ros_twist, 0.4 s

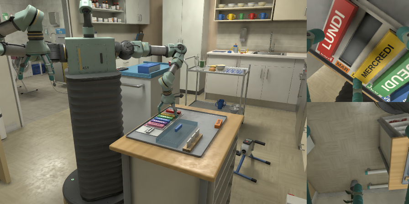R 374 -253 392, 0 0 -100, 0 100 0, 142, tips 0 -82 147, 71 41 147, -71 41 147. L 163 476 45, -22 25 -94, 97 18 -18, 116, tips 0 69 146, 54 -31 147, -57 -34 147. Base. Camera 1453 -160 584, -88 35 -31, 37 93 0

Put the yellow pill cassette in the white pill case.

right_twist: {linear: {x: 0.000, y: 0.000, z: 0.000}, angular: {x: 0.00, y: 0.00, z: 0.00}}
right_gripper: {position: 0.142}
right_thumb: {thumb_x: 0.000, thumb_y: 0.000, thumb_z: 0.000}
right_index: {index_x: 0.000, index_y: 0.000, index_z: 0.000}
right_middle: {middle_x: 0.000, middle_y: 0.000, middle_z: 0.000}
left_twist: {linear: {x: -0.001, y: 0.001, z: 0.001}, angular: {x: 0.01, y: 0.00, z: 0.00}}
left_gripper: {position: 0.122}
left_thumb: {thumb_x: 0.000, thumb_y: 0.017, thumb_z: -0.003}
left_index: {index_x: 0.009, index_y: -0.005, index_z: 0.000}
left_middle: {middle_x: -0.016, middle_y: -0.014, middle_z: -0.001}
cmd_vel: {linear: {x: 0.000, y: 0.000}, angular: {z: 0.000}}
